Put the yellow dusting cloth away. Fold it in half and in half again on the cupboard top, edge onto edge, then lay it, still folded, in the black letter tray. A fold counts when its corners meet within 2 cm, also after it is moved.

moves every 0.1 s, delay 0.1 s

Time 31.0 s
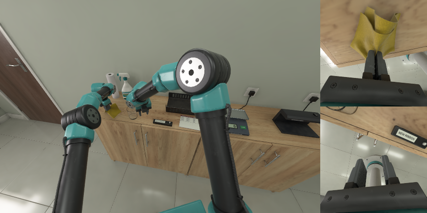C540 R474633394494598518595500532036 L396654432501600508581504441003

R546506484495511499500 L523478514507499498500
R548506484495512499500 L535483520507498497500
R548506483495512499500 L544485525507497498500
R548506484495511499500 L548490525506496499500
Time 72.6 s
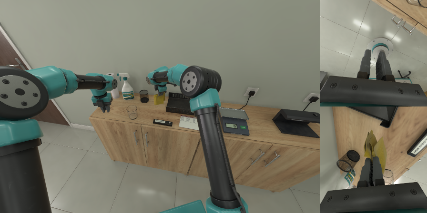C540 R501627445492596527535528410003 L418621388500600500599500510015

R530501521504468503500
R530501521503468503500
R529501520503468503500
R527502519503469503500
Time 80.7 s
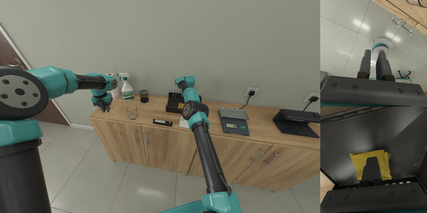C540 R556662465500600500598500482000 L418621388500600500599500510015

R501511501500501500500
R502516501
R503514501
R505510499
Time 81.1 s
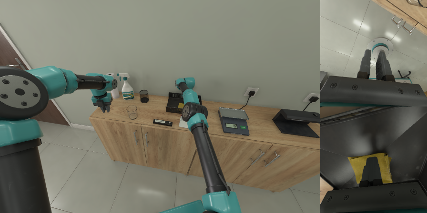C540 R557666466500600500598500481000 L418621388500600500599500510015

R507505497
R508501496
R507501496
R507500497
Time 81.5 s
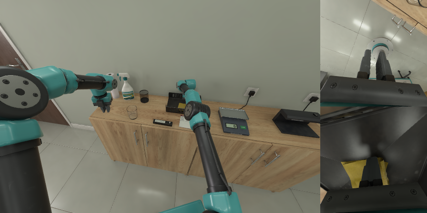C540 R560669465500600500598500481000 L418621388500600500599500510015

R505500497
R503500498
hold
hold
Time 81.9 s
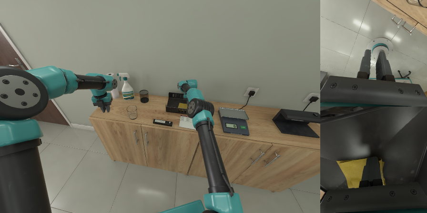C540 R562669464500600500598500481000 L418621388500600500599500510015

hold
R502500499
R505500498500500501500
R506500498
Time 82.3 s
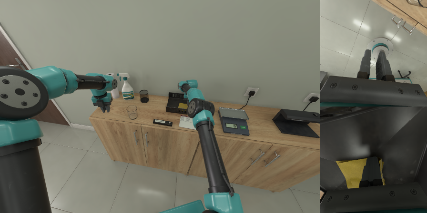C540 R562669464500600500598500481000 L418621388500600500599500510015

R505501498
R503500498
R501498499
R500493499
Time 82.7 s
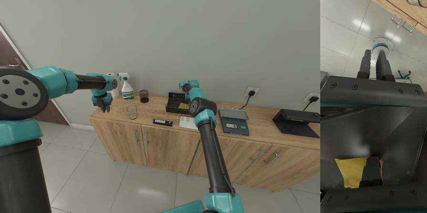C540 R564669463500600500598500481000 L418621388500600500599500510015

R500488499
R498482497
R496480496
R495481496
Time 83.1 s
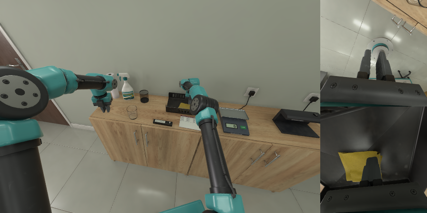C540 R564663462500600500598500481000 L418621388500600500599500510015

R495487496
R496493497
hold
R500500500
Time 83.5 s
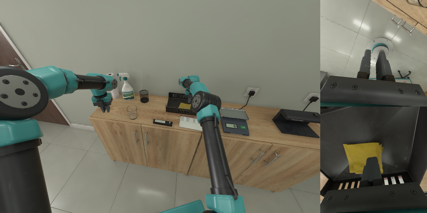C540 R562658460500600500598500481000 L418621388500600500599500510015

hold
R500498500500500500540
R500488497500500500540
R500476493500500500540
R499465488500499500540
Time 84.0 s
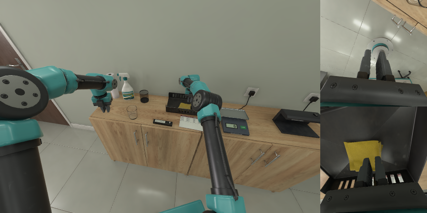C540 R562656460500600500598500481010 L418621388500600500599500510015

R499458484500499500540
R499457478500500500532
R499461474
R498462470
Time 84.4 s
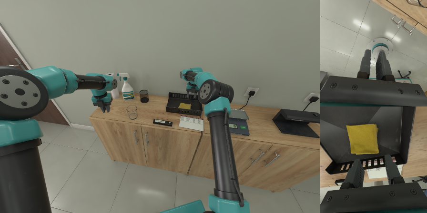C540 R562638451500600500598500482051 L418621388500600500599500510015

R498464469
R498471474
R498481481
R499491490
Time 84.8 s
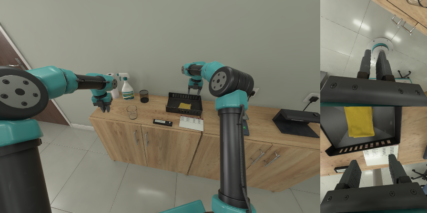C540 R561625441500600501598500481060 L418621388500600500599500510015

R500497497
hold
hold
hold
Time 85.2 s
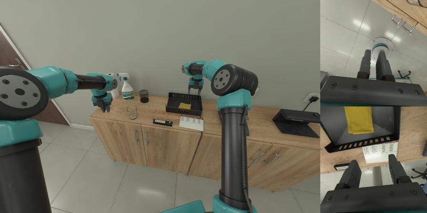C540 R561622438500600500598500482060 L418621388500600500599500510015

hold
hold
hold
hold
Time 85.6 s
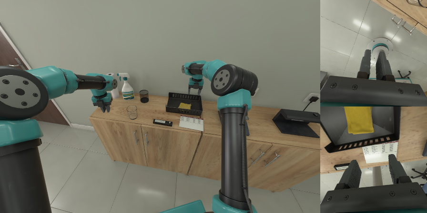C540 R561622438500600500598500482060 L418621388500600500599500510015

done
